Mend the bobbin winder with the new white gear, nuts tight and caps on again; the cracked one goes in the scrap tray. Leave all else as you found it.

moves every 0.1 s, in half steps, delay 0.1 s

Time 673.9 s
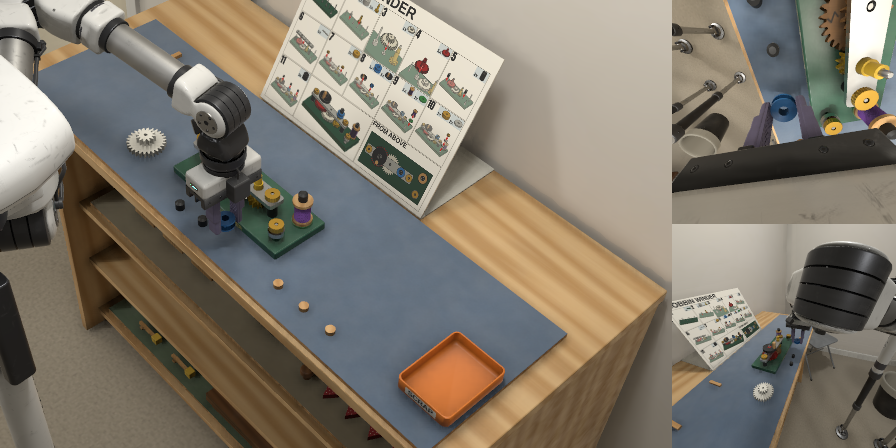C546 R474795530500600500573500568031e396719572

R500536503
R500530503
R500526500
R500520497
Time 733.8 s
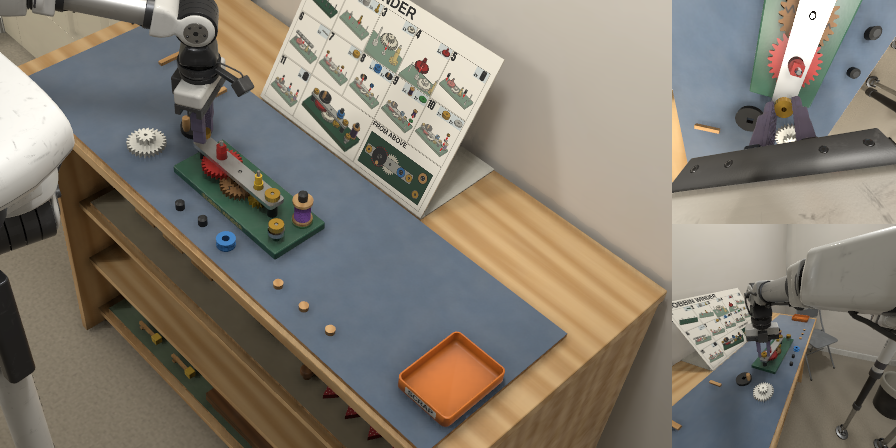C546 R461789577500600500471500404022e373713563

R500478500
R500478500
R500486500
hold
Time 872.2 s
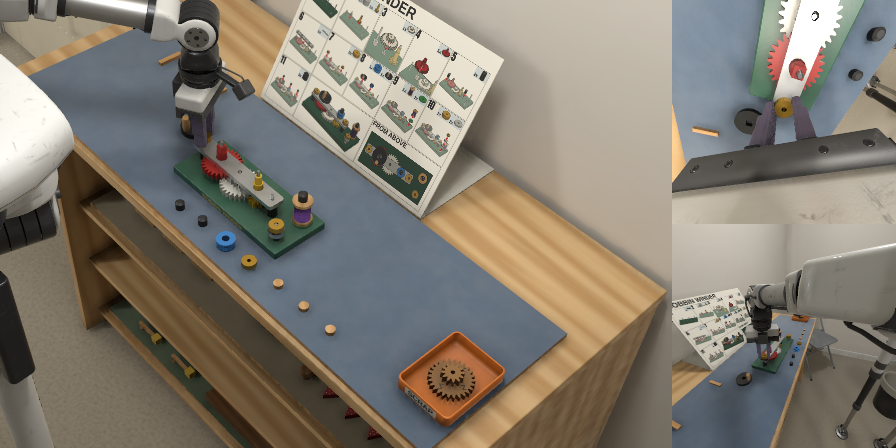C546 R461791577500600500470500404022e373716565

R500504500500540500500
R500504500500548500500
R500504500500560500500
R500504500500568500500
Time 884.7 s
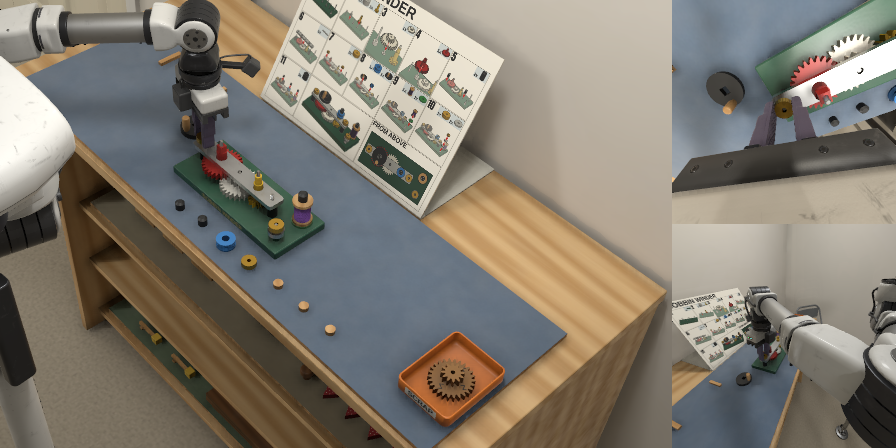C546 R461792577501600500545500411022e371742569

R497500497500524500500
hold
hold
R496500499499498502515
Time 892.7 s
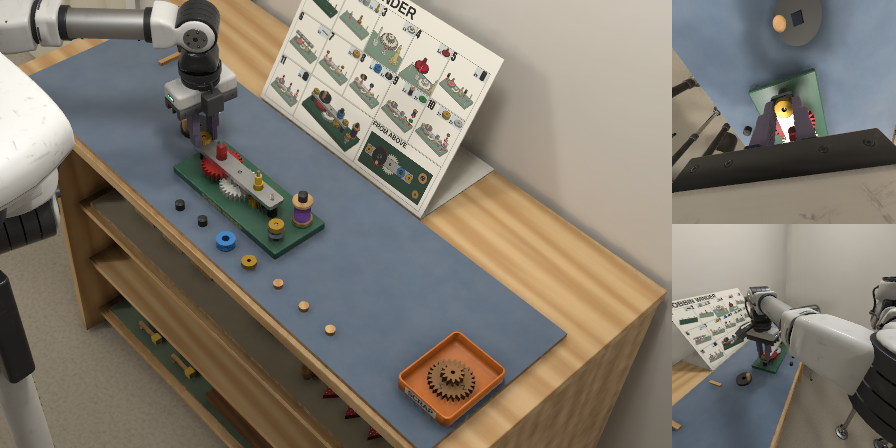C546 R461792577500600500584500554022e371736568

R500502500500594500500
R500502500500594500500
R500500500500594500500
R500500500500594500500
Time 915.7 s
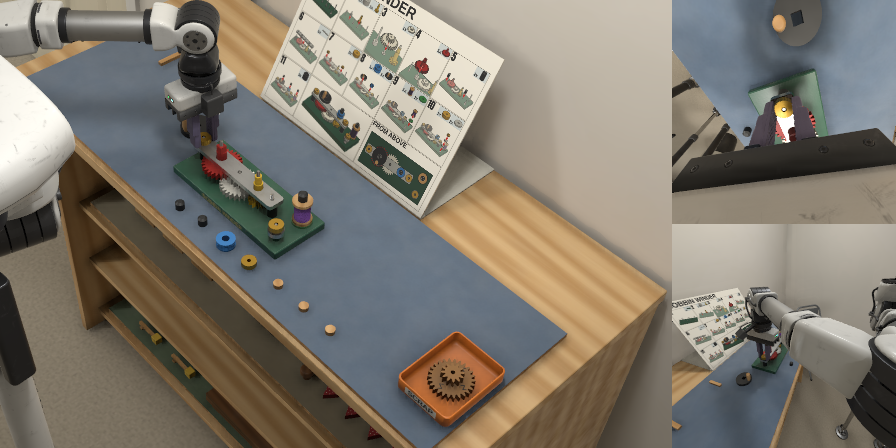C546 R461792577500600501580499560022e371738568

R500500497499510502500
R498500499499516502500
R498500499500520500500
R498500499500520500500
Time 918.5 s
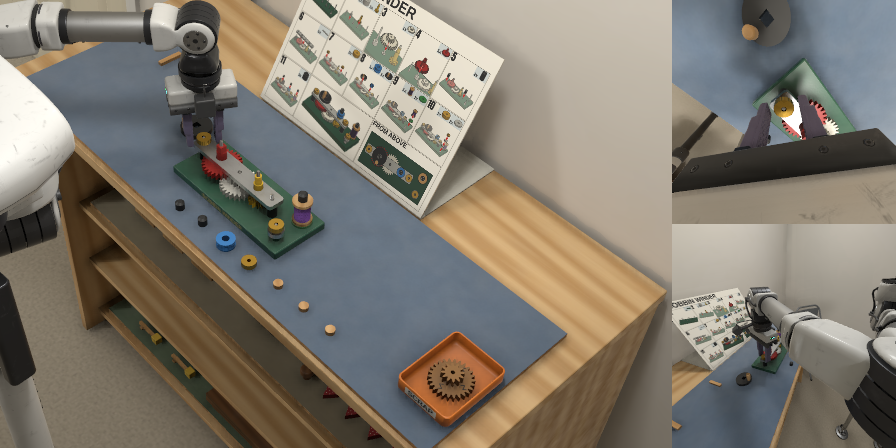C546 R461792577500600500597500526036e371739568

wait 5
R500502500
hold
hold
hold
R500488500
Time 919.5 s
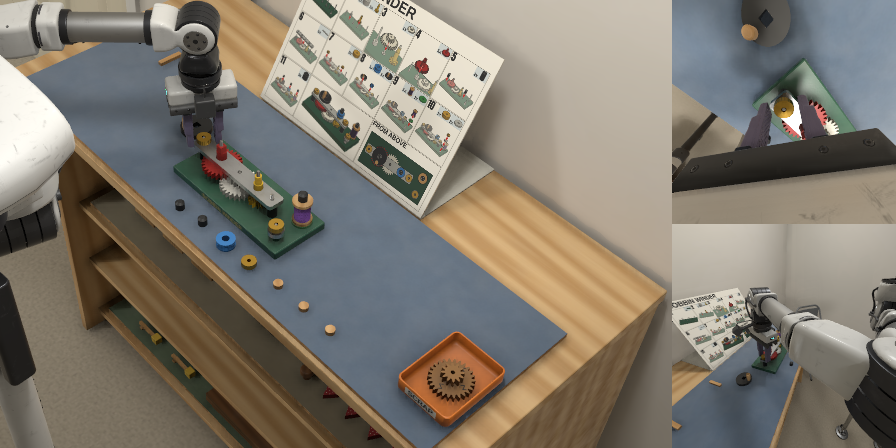C546 R461793577500600500597500526036e371739568

R502474501
R502462501
R503454497500498500500
R507452485500490500500
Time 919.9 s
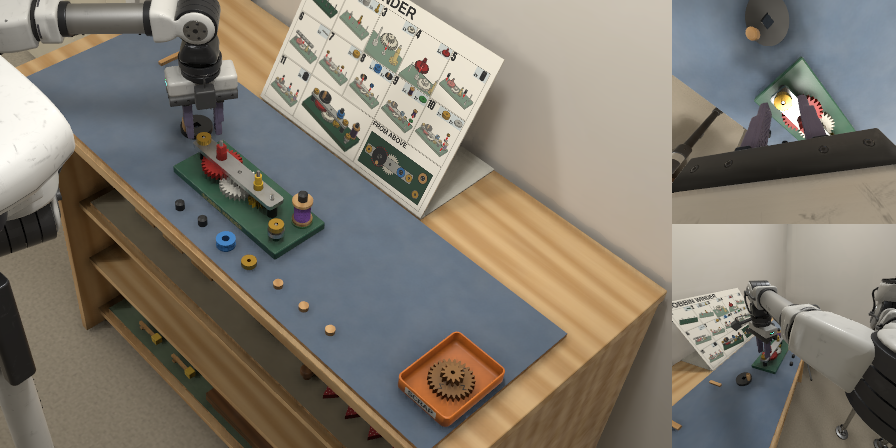C546 R461787577500600500597500526036e371737568

R511456468500476500500
R519472448499458502500
R526488433499444502500
R529500433500436500500
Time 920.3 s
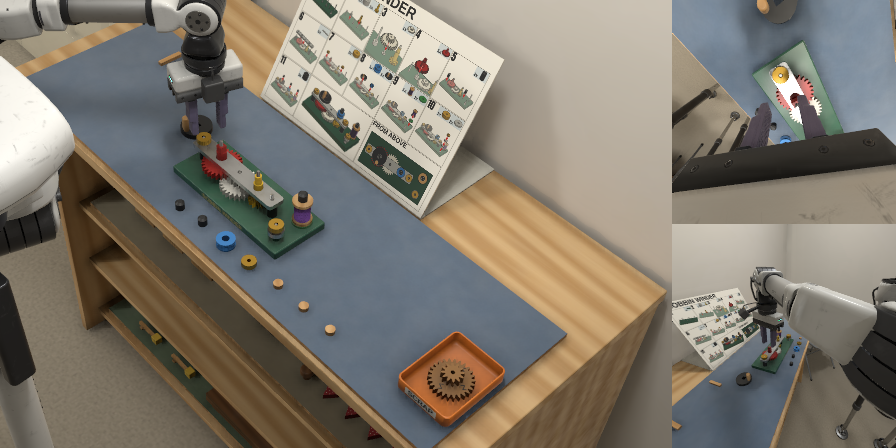C546 R464779569500600500588500547036e374730569

R526504436498432499500
R524502439498432499500
R522500438500432500500
R520502441500432500500
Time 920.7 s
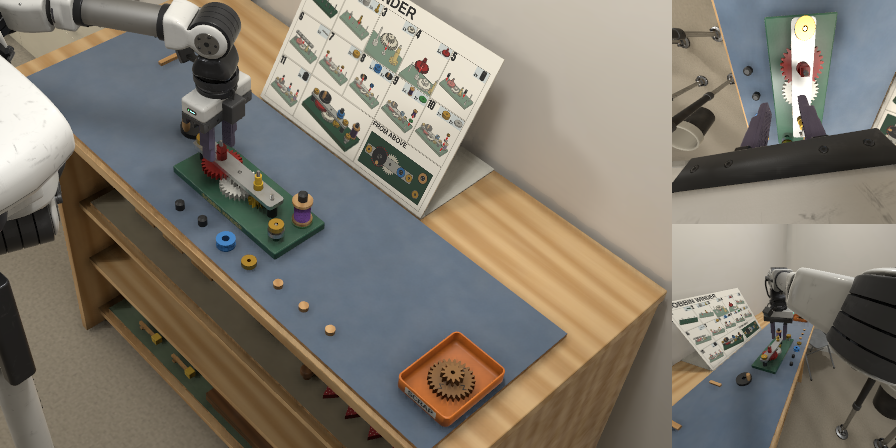C546 R470779555500600500555500583036e380724570

R520504444500432500500
R520504444498432499500e534474502
R521504442498430499500
R524504439500430500500e546474501
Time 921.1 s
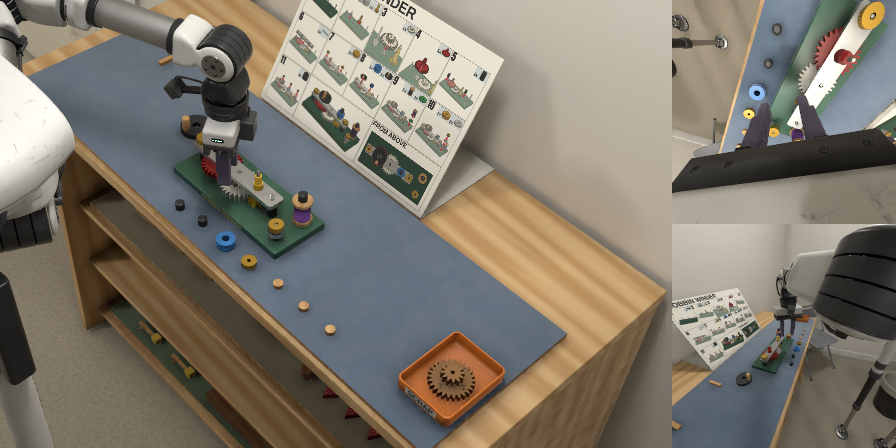C546 R474780543500600500508500600036e387717570

R526504436500432500500e555496509
R527504435500432500500e559498507
R527508435500434500500e565502506
R525520435500438500500e565516509
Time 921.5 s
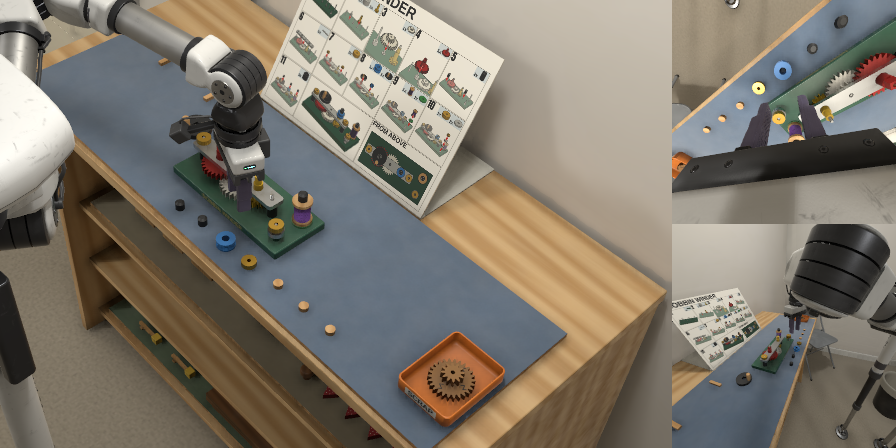C546 R480781529499600500459500591036e399714571

R523534444498448499500
R513548464498466499500
R507556482500484500500
R501556493
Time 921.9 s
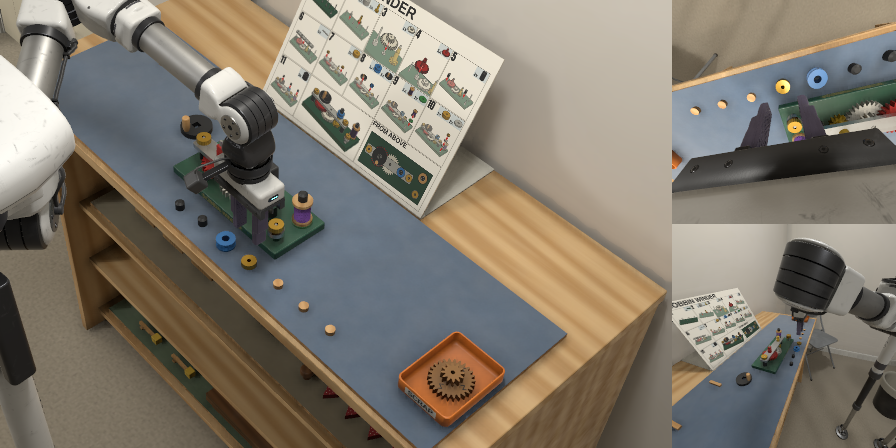C546 R484789519500600500432500573036e411716572

R501550498
R499544502
R497538500
R498532499
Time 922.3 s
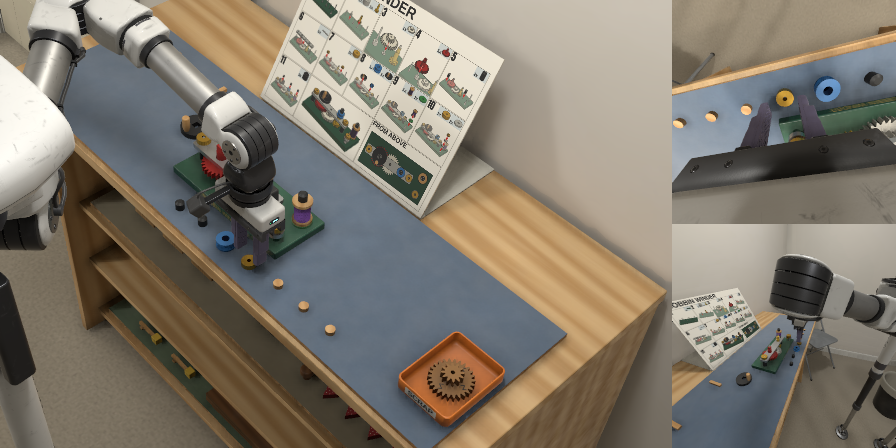C546 R484800519499600500432500573036e414721573

R500526497
R498520499
R497514500
R499508502
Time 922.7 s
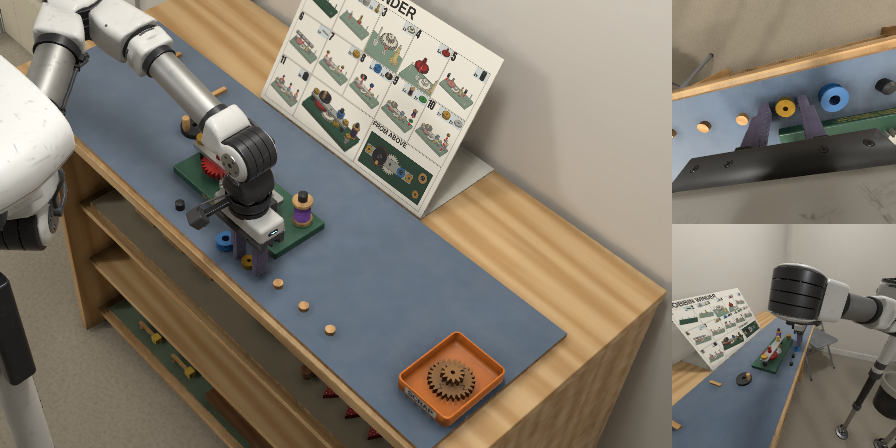C546 R483805518500600500432500573036e416723574

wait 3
R500500500500500500495
R502500501
hold
R502500501500500500505
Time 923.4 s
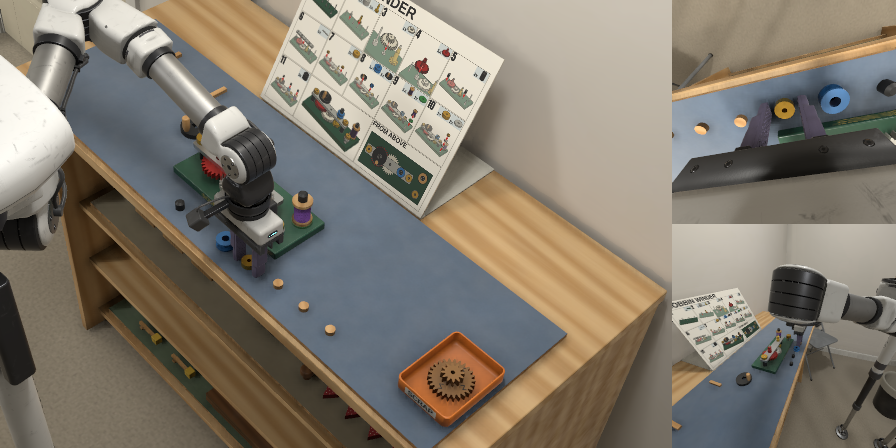C546 R483806519500600500432500573036e416724574

hold
hold
R500500500500500500495
hold
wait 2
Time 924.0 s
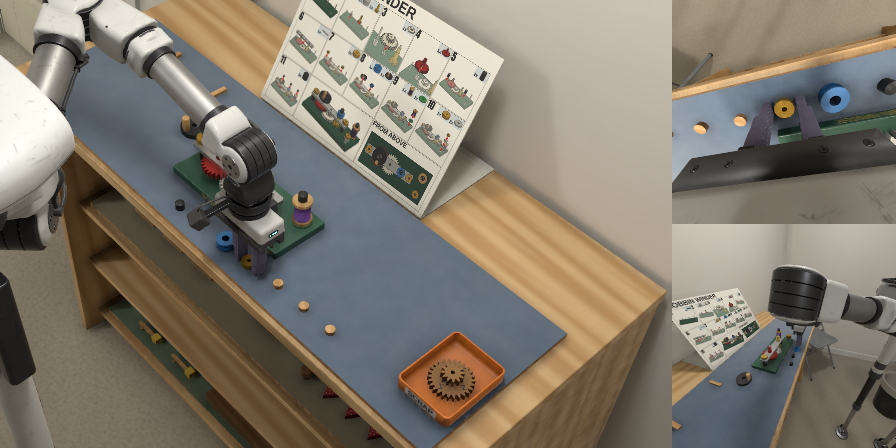C546 R484806519500600500432500573031e416724574

R500500500500500500495
hold
R500500500500500500495
hold
R499500502500500500495
hold
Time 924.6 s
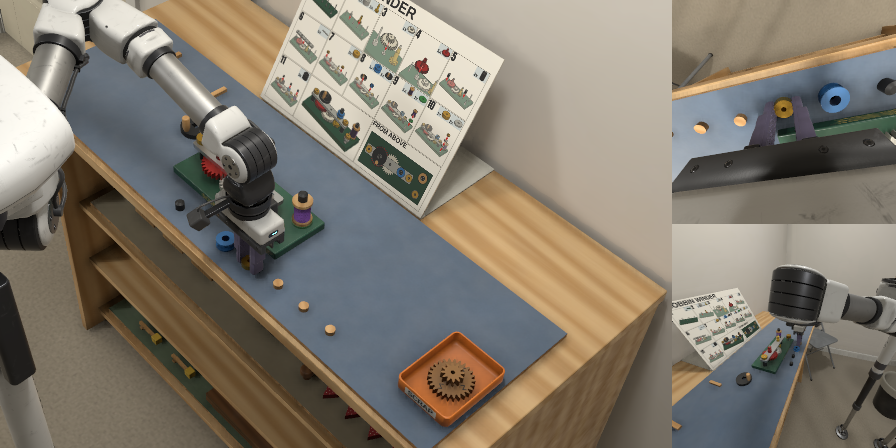C546 R484806519500600500432500573022e416724574

R498500499500500500504
hold
hold
R500488500
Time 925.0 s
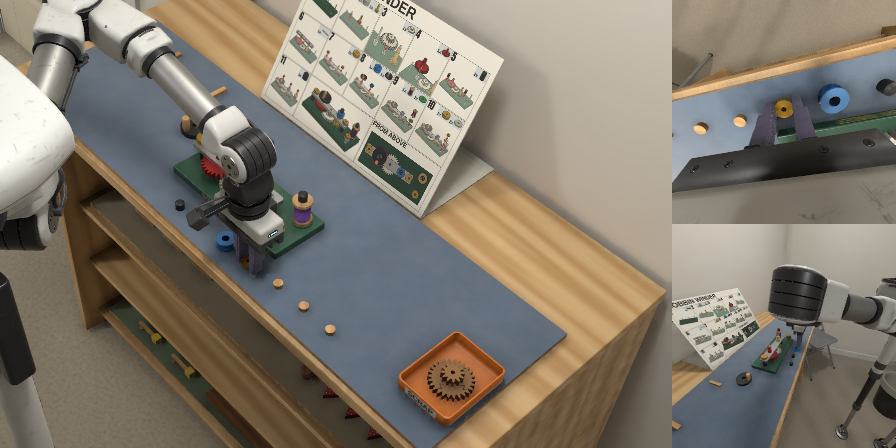C546 R483806519500600500432500573022e416724574

R499474502
R498462499500494500500
R498456499500482500500
R501452498500462500500e491476495
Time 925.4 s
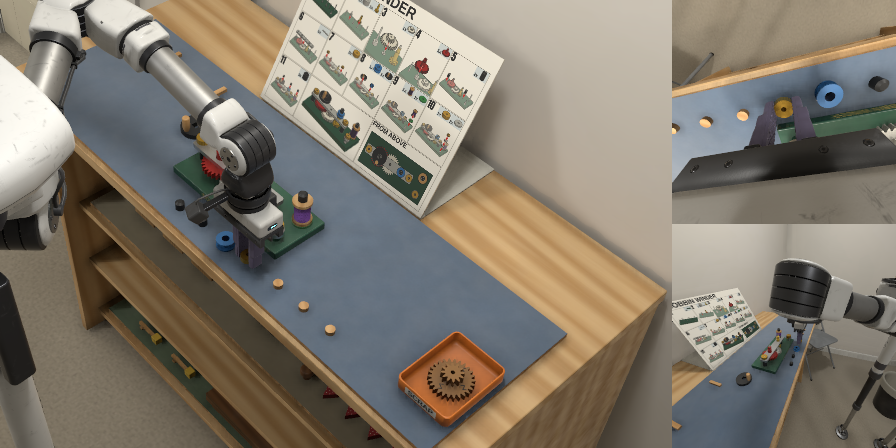C546 R483801519500600500430500572022e414721573

R501450498500446500500
R500452503500438500500e489472491
R501456506500436500500e488498498
R502460510500436500500e490502500
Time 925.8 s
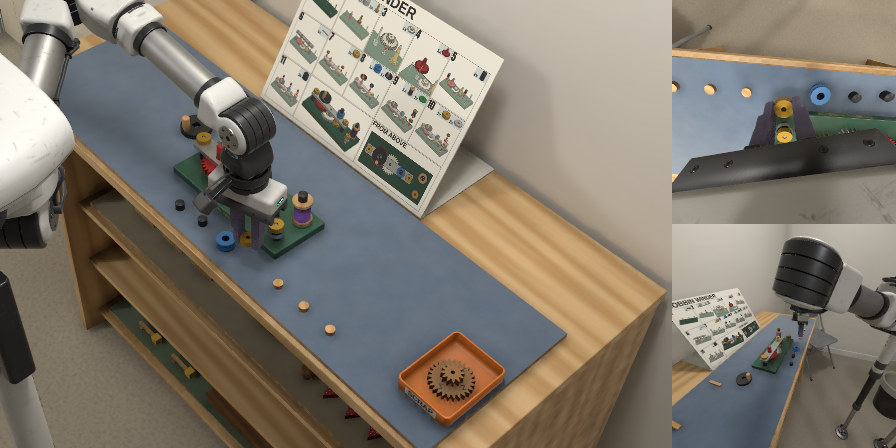C546 R483791519500600500410500543022e412715572

R504464514500436500500e490490497
R508468519500436500500e492504501
R508472525500436500500e490508502
R512480533499436502500
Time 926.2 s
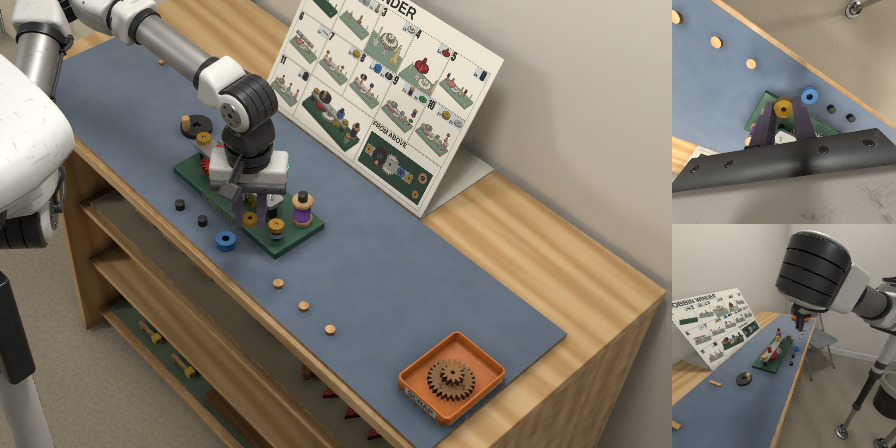C546 R484783521500600500400500497022e409716572

R513488539499436502500
R513494541500436500500
R513496544503436500500
R518498548502438501500
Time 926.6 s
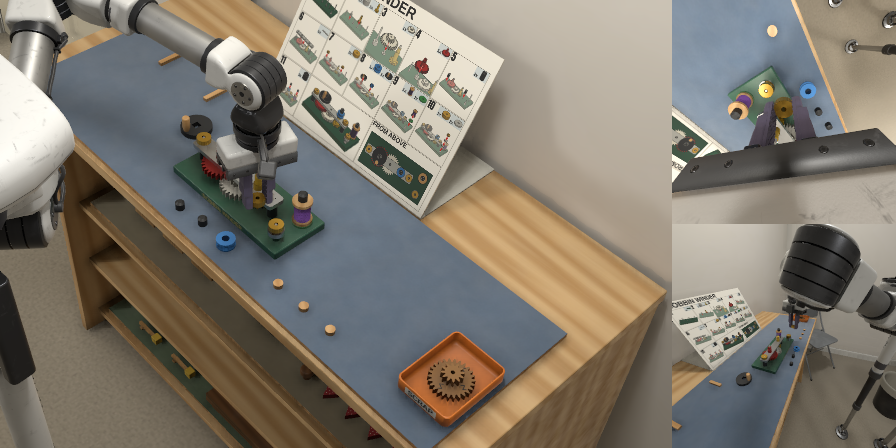C546 R487780529500600499413500451022e407713571

R522500552500444500500e500494497
R521504550501466498500
R516510544
R510522529
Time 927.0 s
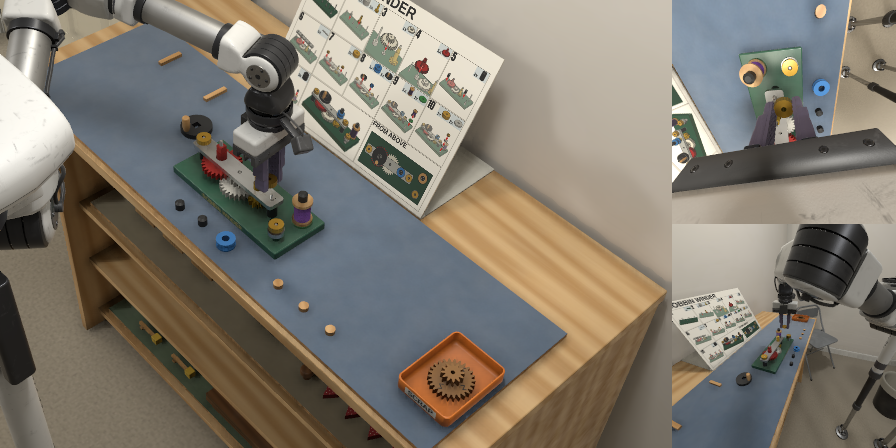C546 R491780540500600500437500422022e406711570

R505532517500500500500
R501534506
R499528502
R498522499
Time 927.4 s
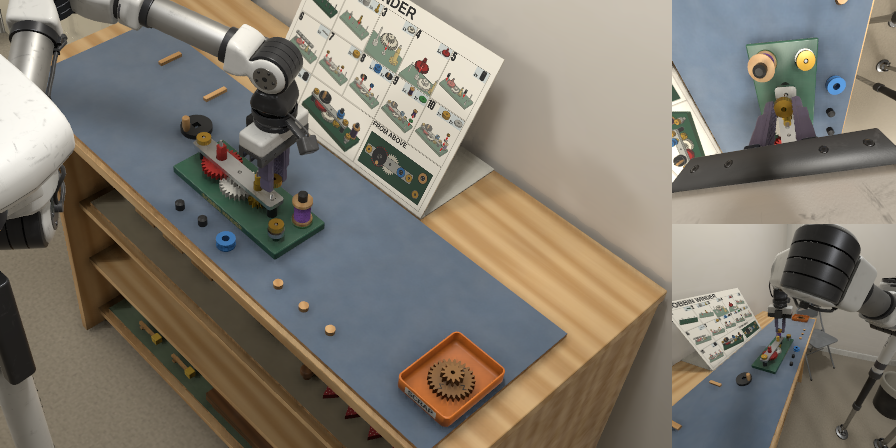C546 R492786544500600500438500422022e407714571

R498516499
hold
hold
hold
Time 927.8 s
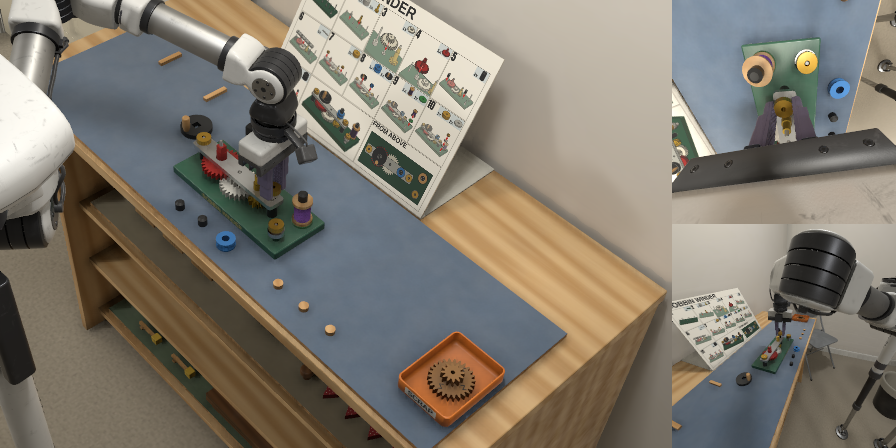C546 R492789544500600500438500422022e407715572

R499500502
R497502500
R496504499
R496504499
R497502500
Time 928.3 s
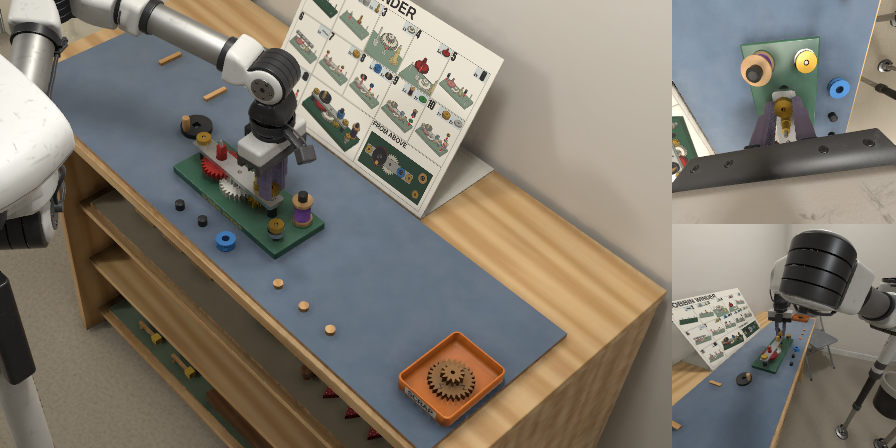C546 R491789544500600500438500422022e407715572

hold
hold
R502500501
R502502501
hold
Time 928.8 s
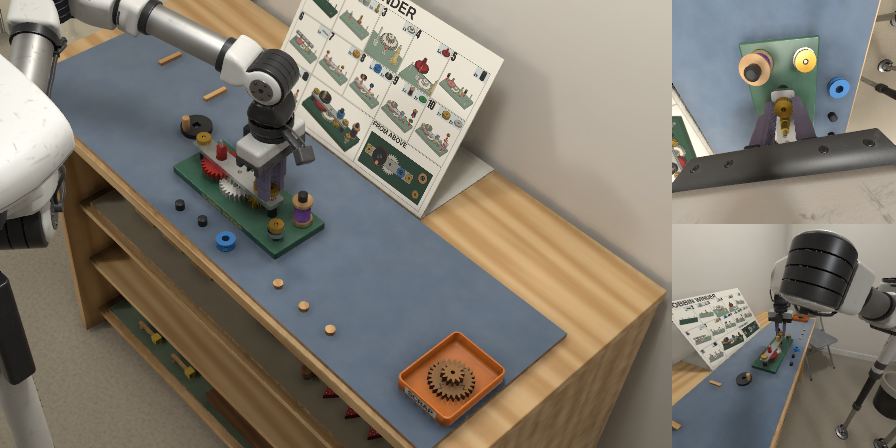C546 R491790544500600500438500422022e406715572

R501504498
R501506498
R500508500
R500508500
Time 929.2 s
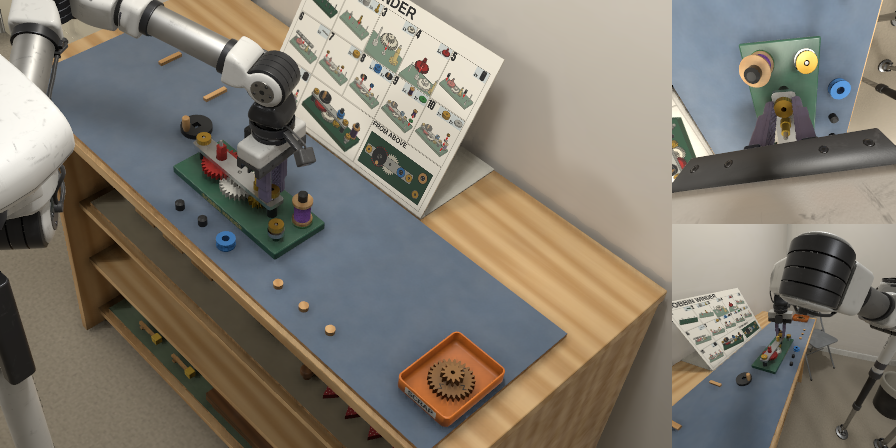C546 R491791544500600500438500422022e407716572

R500508500
hold
hold
R500504500500512500500
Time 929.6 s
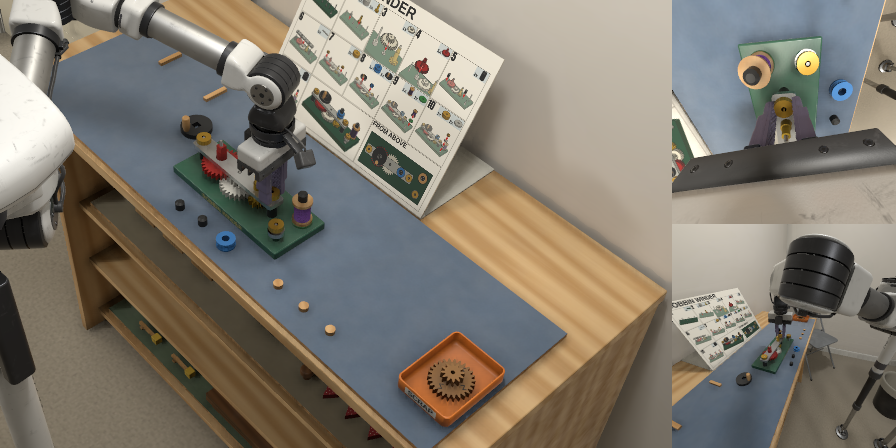C546 R491792544500600500438500422022e407716572

R500504500500528500500
R500504500500540500500
R500504500500546500500
R500504500500556500500
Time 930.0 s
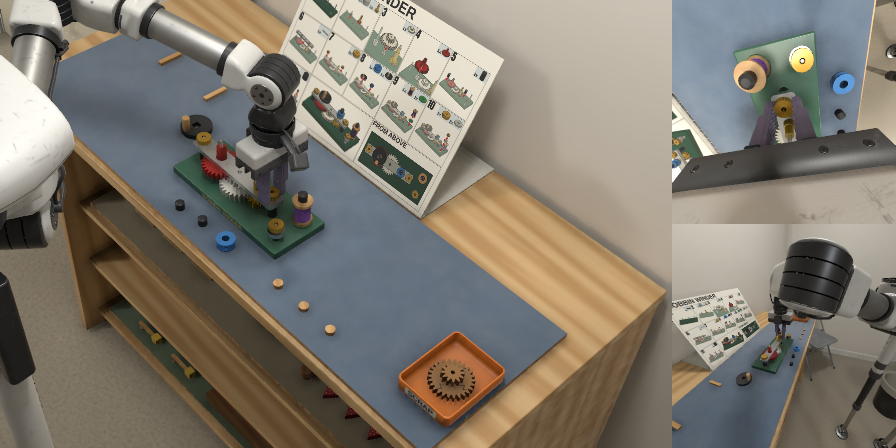C546 R491792544500600500425500434022e407717572

R500504500500564500500e499524507
R500504500500574500500
R500504500500582500500
R500504500500588500500
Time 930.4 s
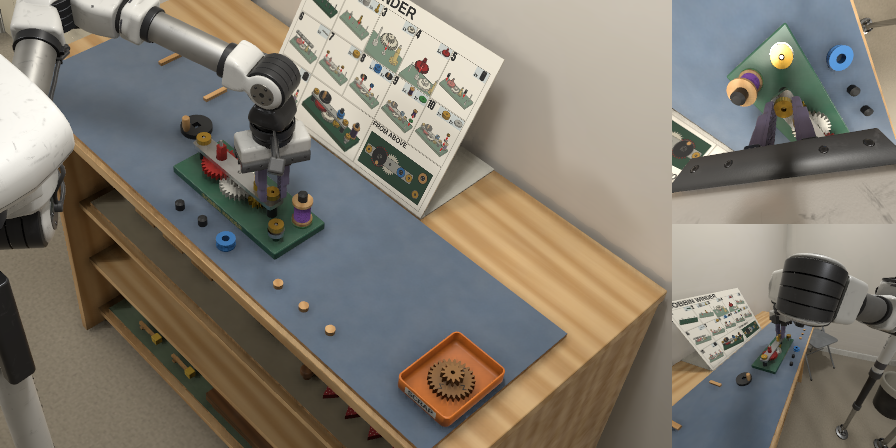C546 R491792544500600500404500473022e407721574

R501504498500590500500
R501504498500592500500
R501504498500592500500
R501504498500592500500e502526504
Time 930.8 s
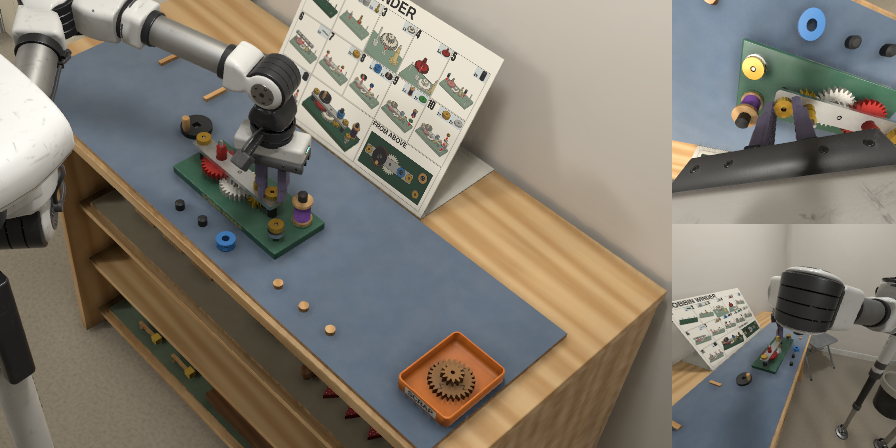C546 R492792544500600500407500537022e407725574

R501504498500592500500
R501504498500594500500
R501504498500594500500
R501504498500592500500
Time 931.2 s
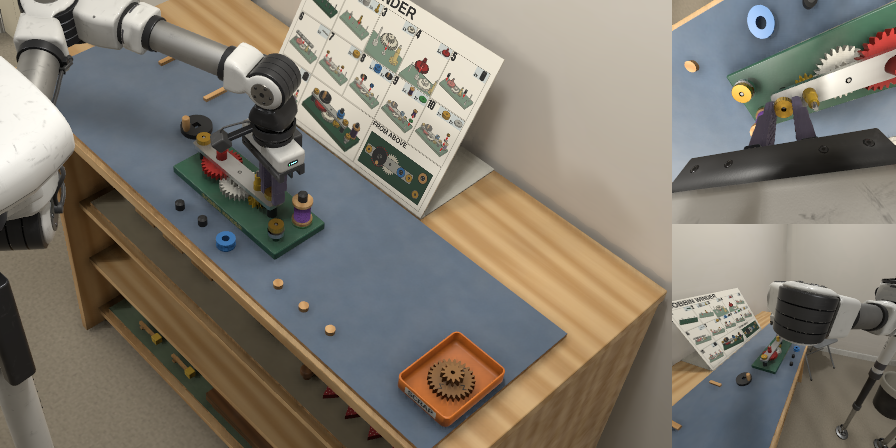C546 R492792544500600500450500587022e407729575

R501504498500592500500
R500504500500592500500
R500504500500592500500
R500504500500592500500
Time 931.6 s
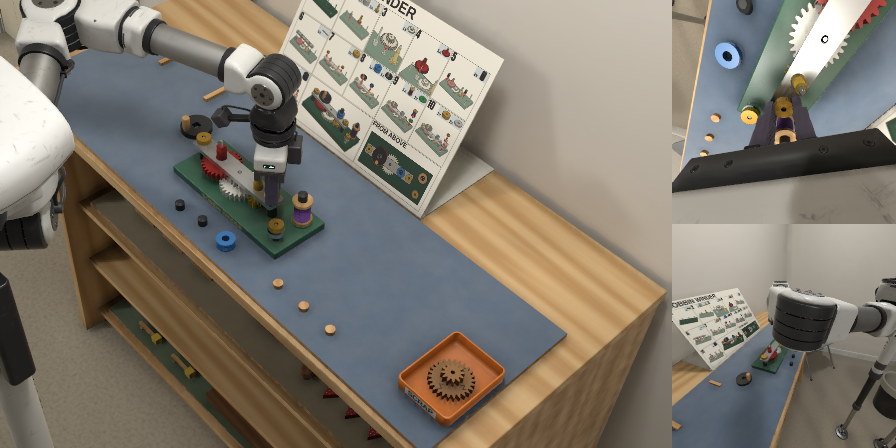C546 R492792544500600500515500599022e407732576

R500504500500592500500
R500504500500592500500
R500504500500594500500
R500504500500594500500
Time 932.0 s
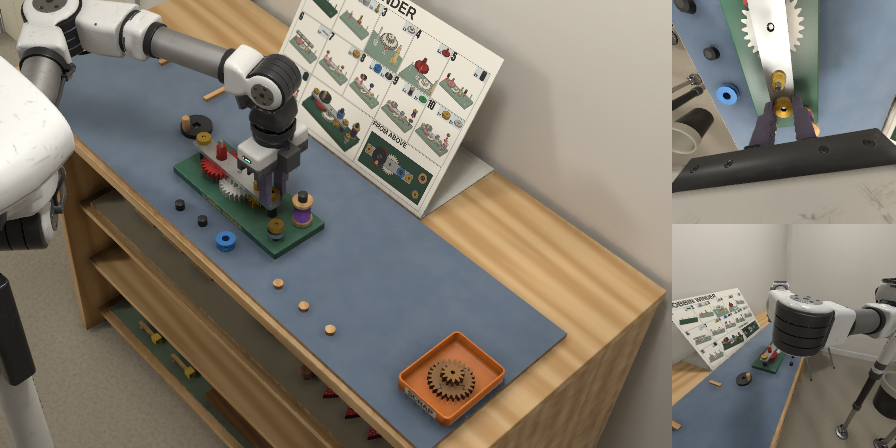C546 R492792544500600500573500568022e407734576

R498504499500592500500
R498504499500592500500
R498504499500592500500
R498504499500592500500e502520501
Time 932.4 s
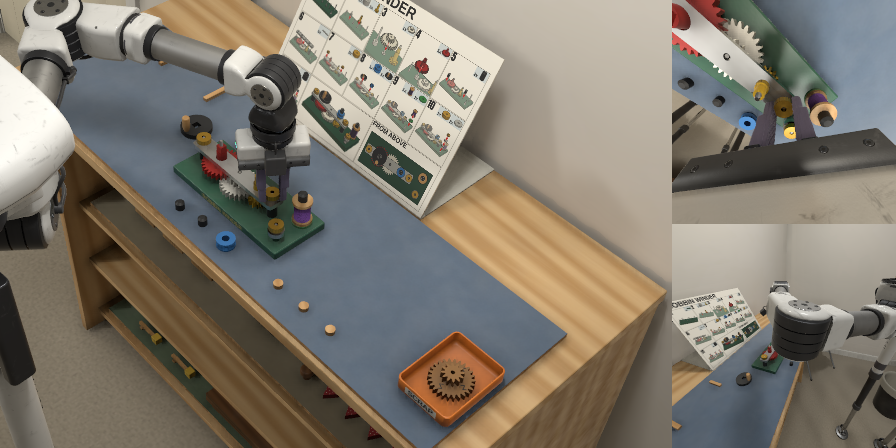C546 R492792544500600500600500508022e407737576

R498504499500592500500
R500504500500594500500
R500502500500594500500
R500502500500592500500
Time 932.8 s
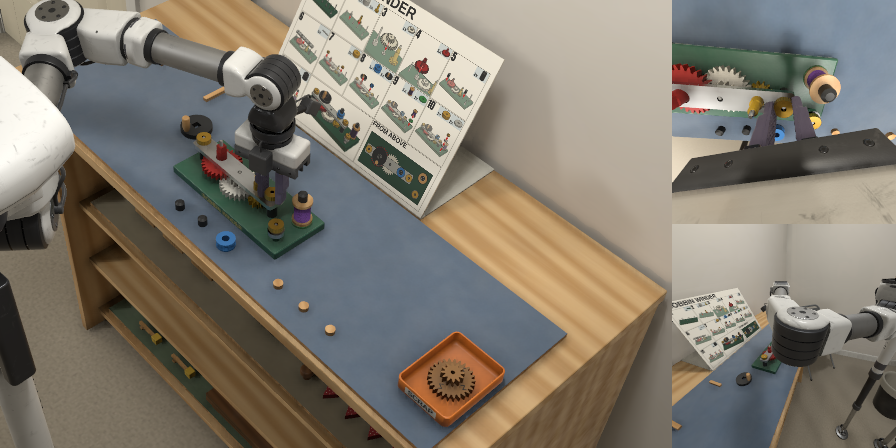C546 R491792544500600500583500444022e407740576

R500502500500588500500
R500502500500582500500
R500502500500574500500
R501502498500564500500
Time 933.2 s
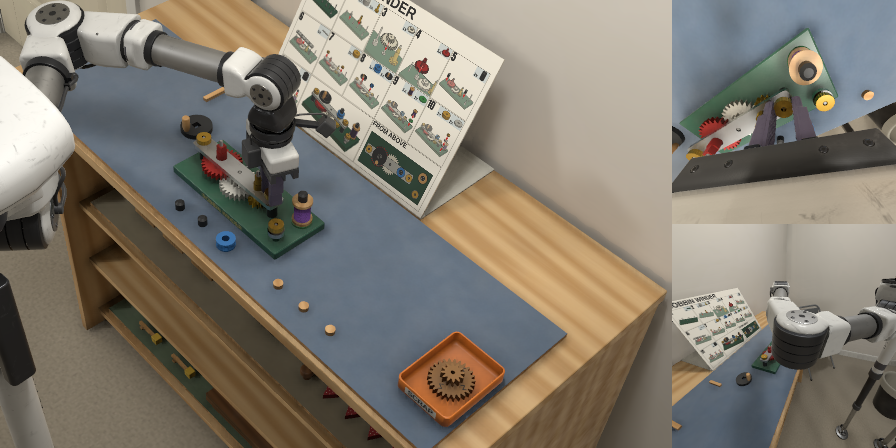C546 R491792544500600500533500406022e407741576

R501502498500556500500
R501502498500548500500
R501504498500538500500
R501504498500522500500
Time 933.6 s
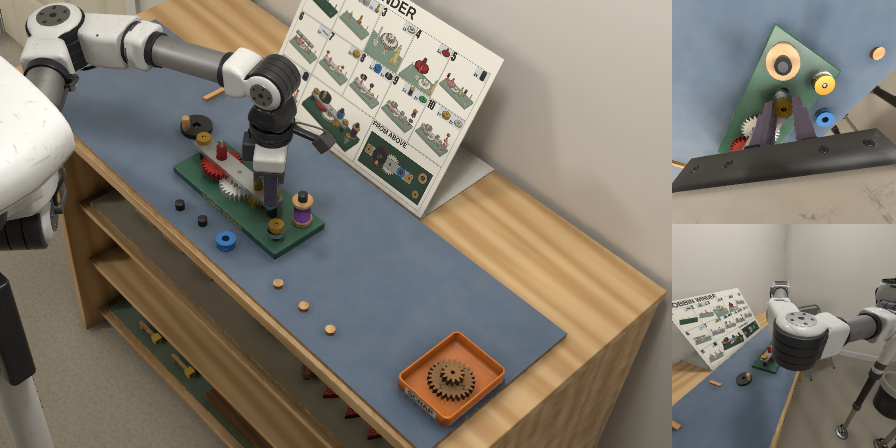C546 R491792544500600500491500400022e408742577

hold
hold
R501504498500498500515
R501504498500498500511
hold
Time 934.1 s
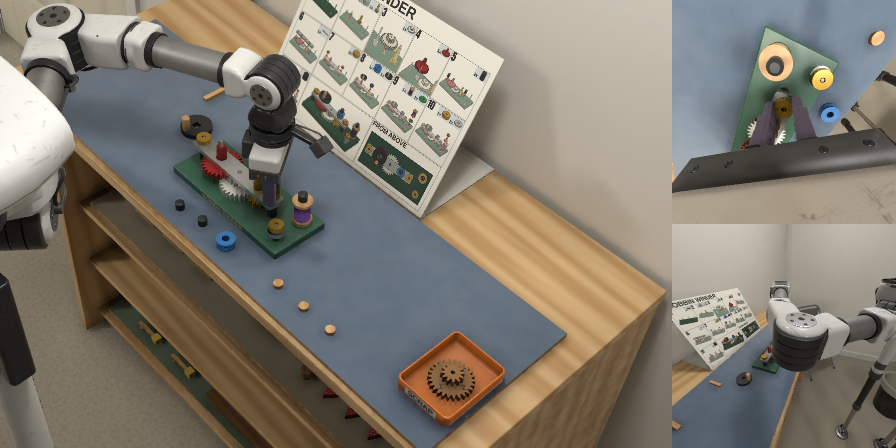C546 R491792544500600500481500402022e408742577

hold
hold
hold
R500496500
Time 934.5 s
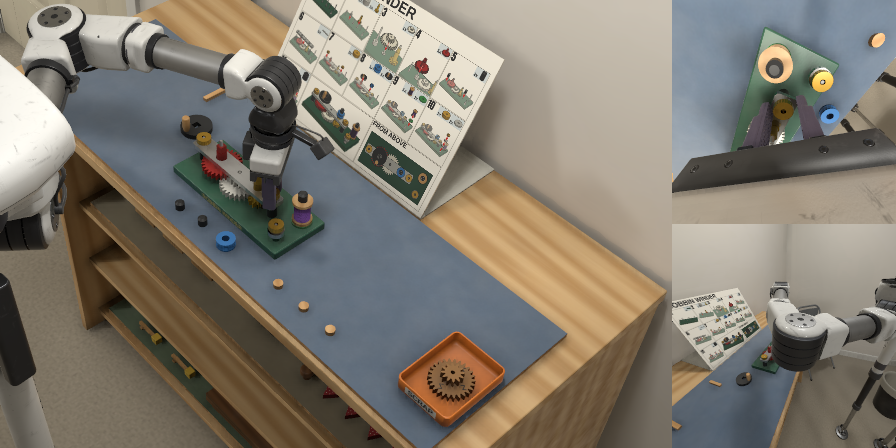C546 R492793544500600500482500402033e408742576

R500488500
R499478502
R500474500500496500500
R503476500498490499500
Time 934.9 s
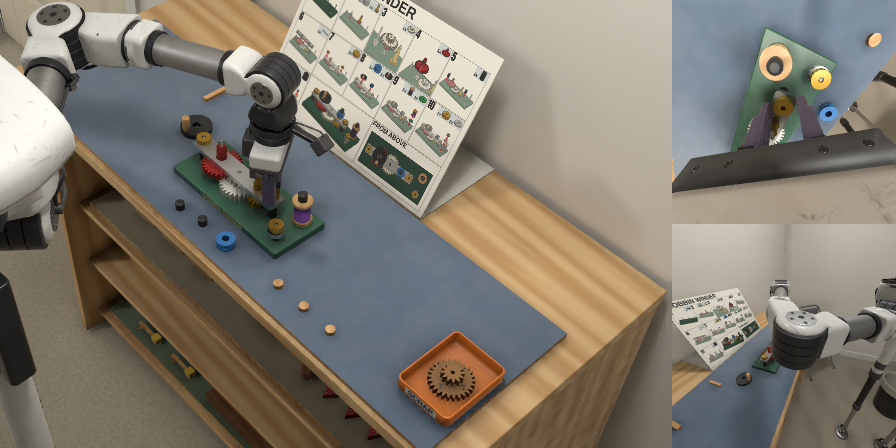C546 R491790544500600500482500402033e408741576

R503482500500478500500
R500488503500466500500
R499494502500452500500
R499498502500438500500
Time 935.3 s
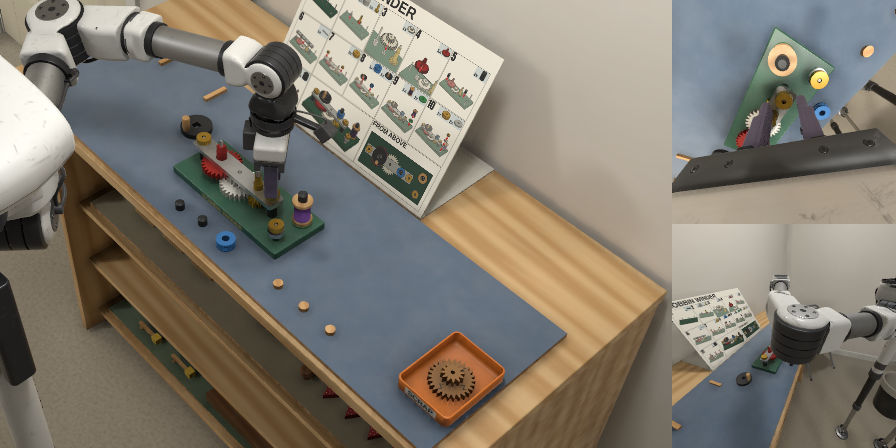C546 R492786544500600500497500400033e408738576

R500502500500426500500e500496500
R500502500500414500500
R500502500500404500500
R500500500500396500500
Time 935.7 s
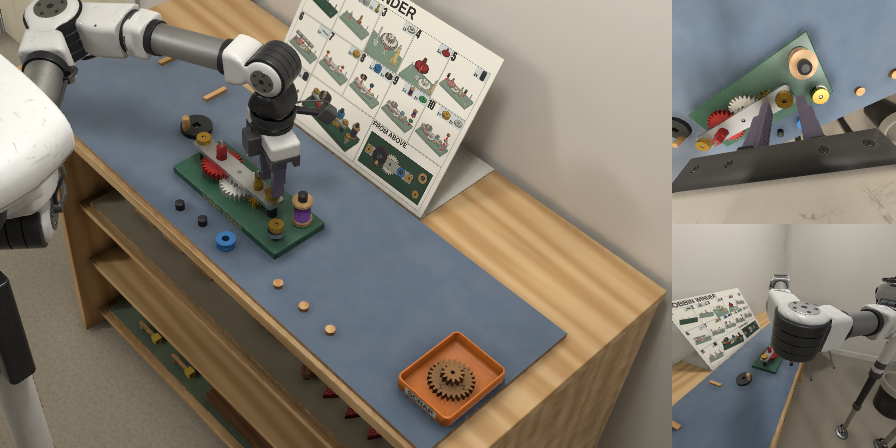C546 R492786544500600500548500412033e408737576

R500500500500394500500
R500500500500392500500
R499498502500392500500
R499498502498392499500
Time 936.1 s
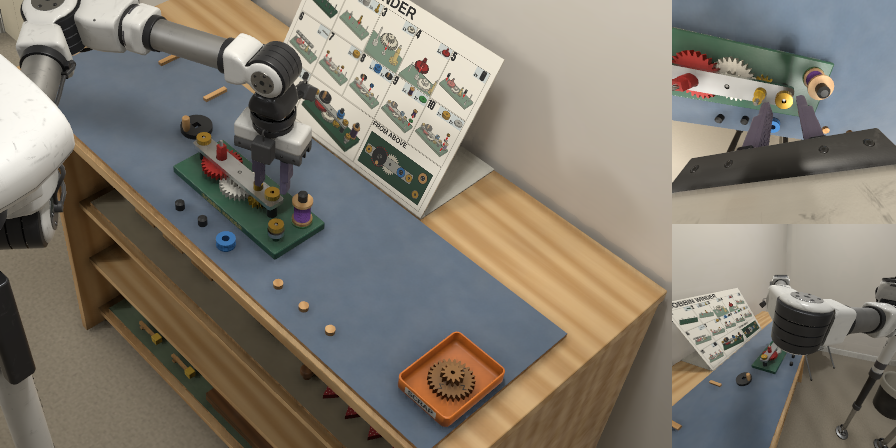C546 R492786544500600500596500471033e407733576

R500498500498392499500
R500500500500392500500
R500500500500392500500
R500498500500392500500
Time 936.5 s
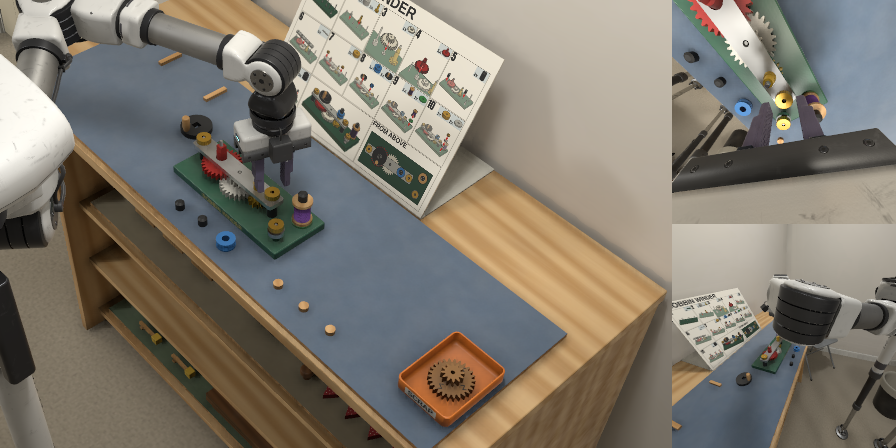C546 R491786544500600500588500548033e406728575

R500498500500392500500
R500500500500392500500e499480494
R500500500500392500500
R500500500500392500500
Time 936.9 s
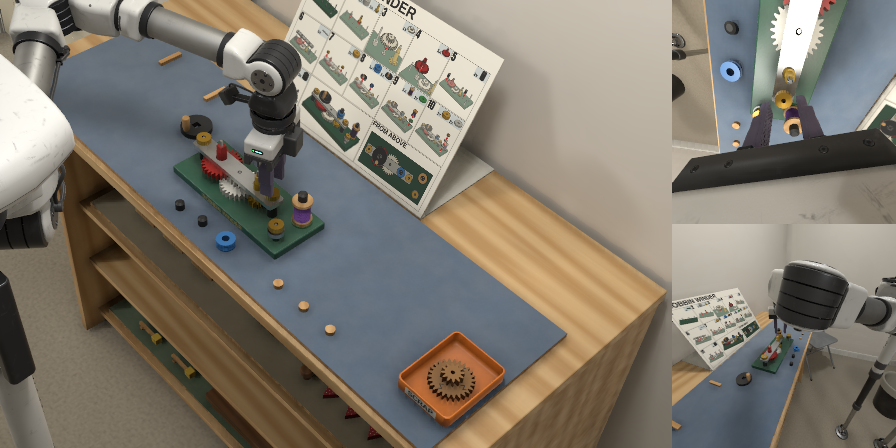C546 R491786544500600500527500596033e406722574

R500500500500392500500
R500502500500394500500
R501500498500394500500e501480493
R501500498500392500500e500506503
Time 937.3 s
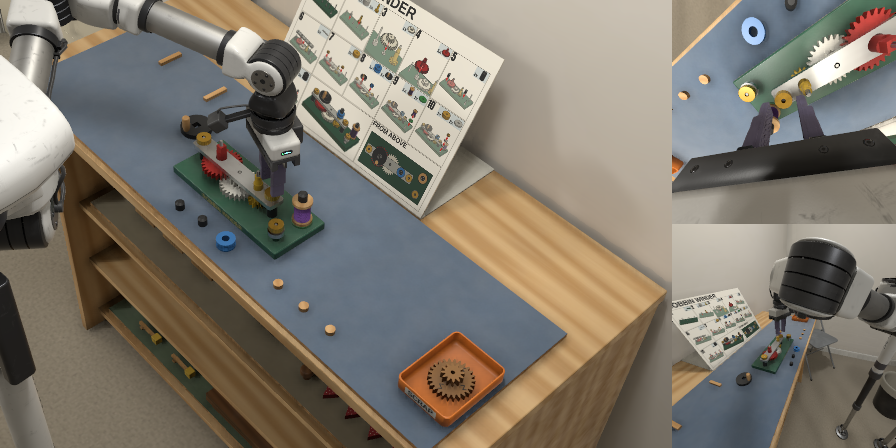C546 R491786544500600500450500587033e406716572

R500500500500392500500
R500502500500392500500e500504503
R498502499500392500500e499512504
R500506500500394500500
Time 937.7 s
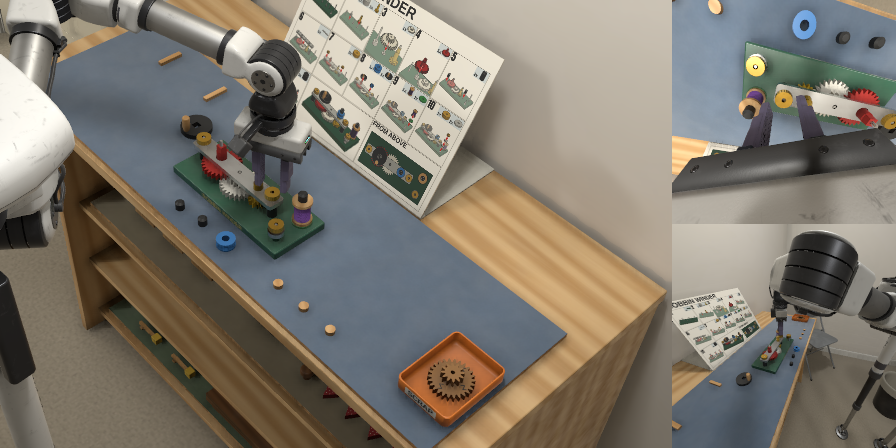C546 R491786544500600500403500525033e406716572

R499512502500402500500
R499516502500412500500
R500518500500424500500
R500516500500436500500e505492497
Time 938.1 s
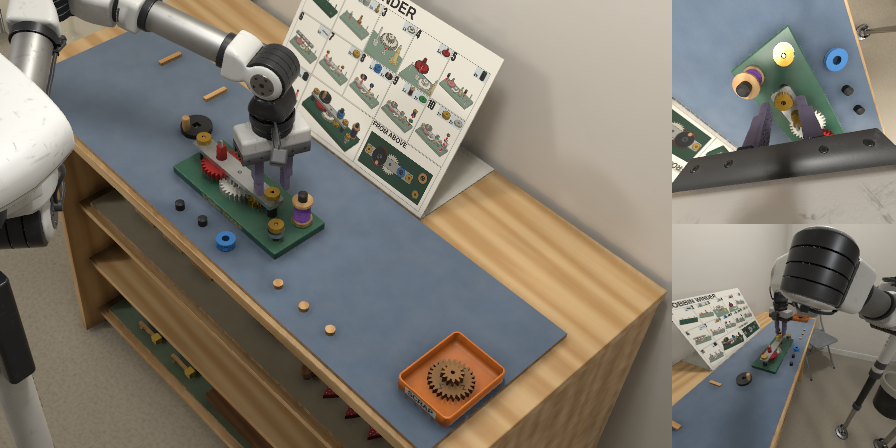C546 R491788544500600500411500455033e406714571

R500512500500448500500
R500510500500462500500
R501508498500480500500
R500508500500492500467
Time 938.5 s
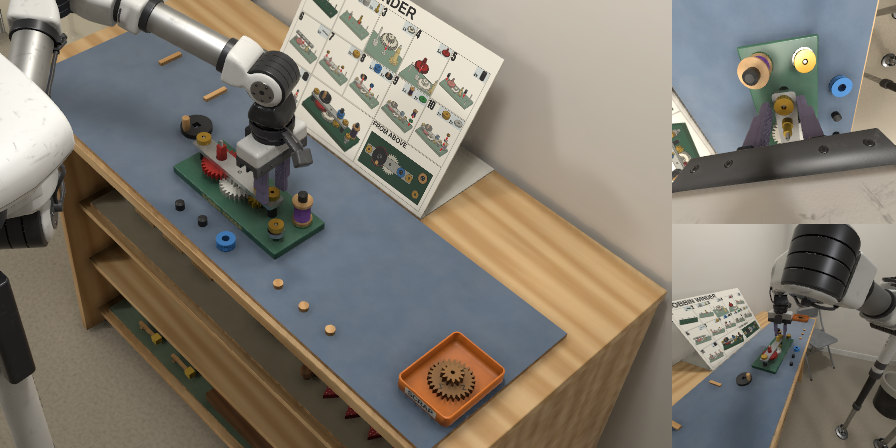C546 R491791544500600500435500424033e407712571

hold
hold
hold
hold
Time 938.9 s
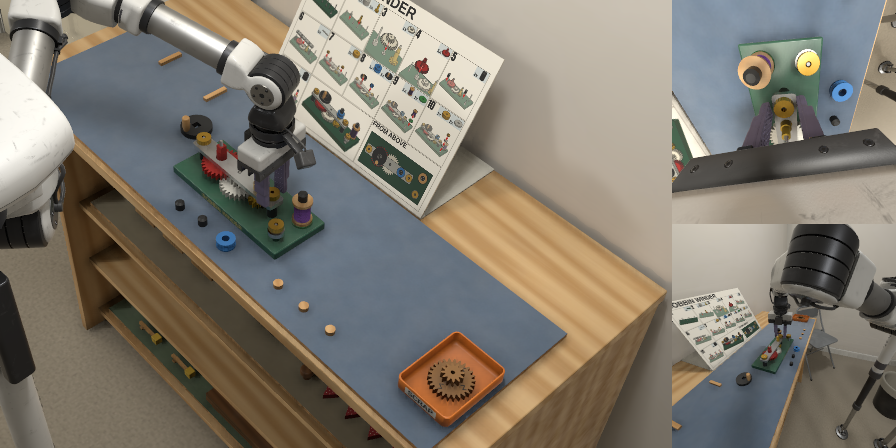C546 R491792544500600500438500422033e407712571

hold
hold
hold
R500500500500514500500
R500500500500528500500
